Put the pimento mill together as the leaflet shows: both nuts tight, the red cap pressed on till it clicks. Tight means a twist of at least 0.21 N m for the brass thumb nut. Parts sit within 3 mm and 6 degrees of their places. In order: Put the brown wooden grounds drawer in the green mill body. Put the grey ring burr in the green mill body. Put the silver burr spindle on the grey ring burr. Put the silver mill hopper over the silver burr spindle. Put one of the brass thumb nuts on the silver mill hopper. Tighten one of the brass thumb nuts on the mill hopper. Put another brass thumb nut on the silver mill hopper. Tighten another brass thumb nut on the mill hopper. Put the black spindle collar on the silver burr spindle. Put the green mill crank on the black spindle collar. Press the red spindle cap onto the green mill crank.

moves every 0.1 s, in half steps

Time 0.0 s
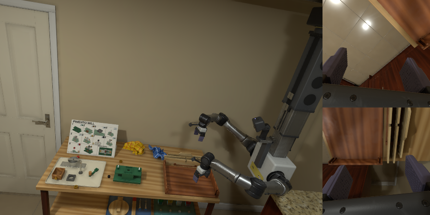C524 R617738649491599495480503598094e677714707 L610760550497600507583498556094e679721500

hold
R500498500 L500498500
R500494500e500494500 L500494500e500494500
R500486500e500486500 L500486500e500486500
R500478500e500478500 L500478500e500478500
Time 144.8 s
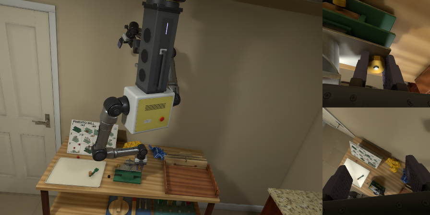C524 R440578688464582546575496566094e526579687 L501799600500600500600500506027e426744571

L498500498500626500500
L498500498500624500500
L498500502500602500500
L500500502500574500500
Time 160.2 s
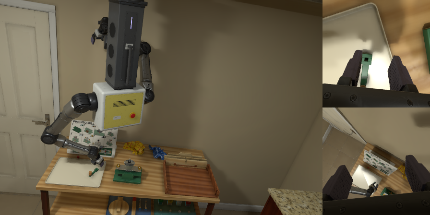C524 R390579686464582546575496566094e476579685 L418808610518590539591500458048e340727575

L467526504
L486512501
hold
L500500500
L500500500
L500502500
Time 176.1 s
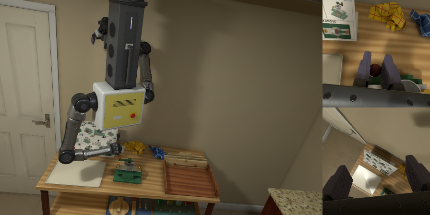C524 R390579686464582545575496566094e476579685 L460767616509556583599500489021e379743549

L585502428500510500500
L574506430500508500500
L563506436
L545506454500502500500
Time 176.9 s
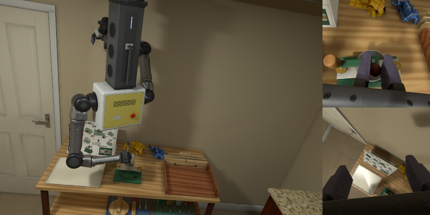C524 R390579686464582546575496566094e476579685 L480768598513555582599500484021e394743541

hold
hold
L502504513
L503508525
L504510531
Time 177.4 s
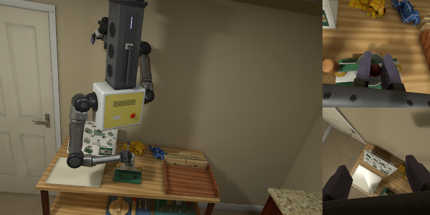C524 R390579686464582546575496566094e476579685 L480770601513555582599500484021e395743543

L501508525
L501504514
hold
L500506500e496502509
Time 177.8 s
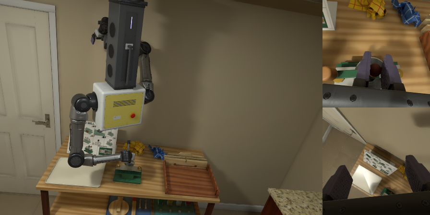C524 R390579686464582546575496566094e476579685 L481770604513555582599500484021e396744545

L500514500
L500518502
L500518500
L500516502
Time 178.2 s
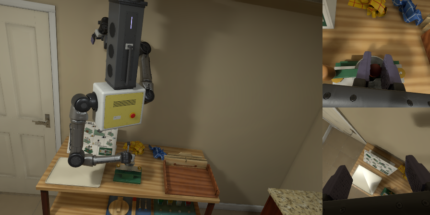C524 R390579686464582546575496566094e476579685 L481774604513555582599500484021e395744546

L502514502
L498514502
hold
L498506502
L496498499
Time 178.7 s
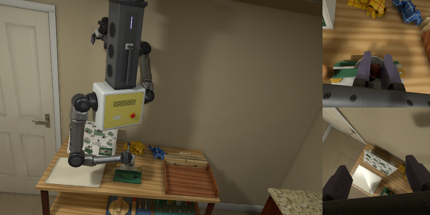C524 R390579686464582546575496566094e476579685 L481774604514555582599500484021e395744546

L496492499
L498486500
L500488500
hold
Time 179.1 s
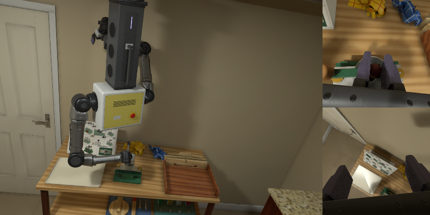C524 R390579686464582546575496566094e476579685 L481772604514556582599500484021e395744546

hold
hold
L500502500
L500506500
L500508500
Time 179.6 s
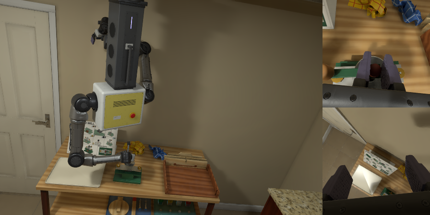C524 R390579686464582546575496566094e476579685 L481773604513555582599500484021e395744546

L500508500500500500514
hold
hold
hold
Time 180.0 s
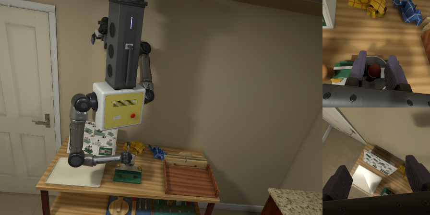C524 R390579686464582546575496566094e476579685 L481774604513555582599500484035e395744546

L498498500
L498482500
L499462496
L497444481
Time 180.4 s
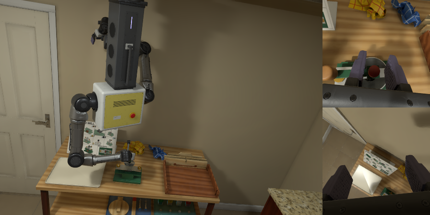C524 R390579686464582546575496566094e476579685 L480768603513555582599500484035e395744545

L494436466500500500540
L494440456500500500540
L494450458500500500540e495492475
L494466466500500500540
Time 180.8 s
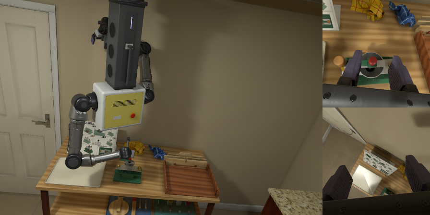C524 R390579686464582546575496566094e476579685 L479757595514556582599500484053e394742539

L494478479500500500540
L498490489500500500537
hold
hold
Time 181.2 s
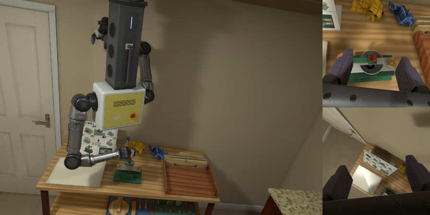C524 R390579686464582546575496566094e476579685 L479755593514556582599500483080e394742537

hold
hold
hold
hold
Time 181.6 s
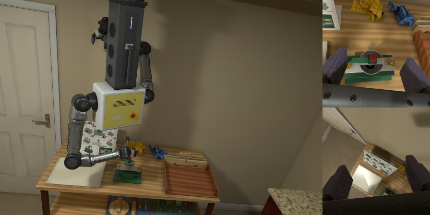C524 R390579686464582546575496566094e476579685 L479755593514556582599500483094e394742537

hold
hold
hold
hold
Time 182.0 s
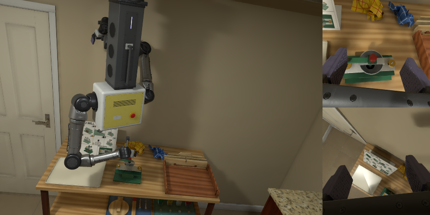C524 R390579686464582546575496566094e476579685 L479755593514556582599500483094e394742537

hold
hold
hold
hold
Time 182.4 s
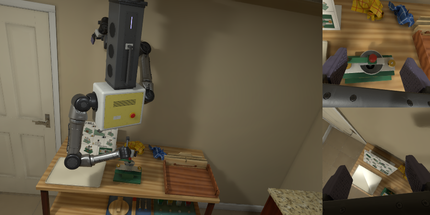C524 R390579686464582546575496566094e476579685 L479755593514556582599500483094e394742537

done
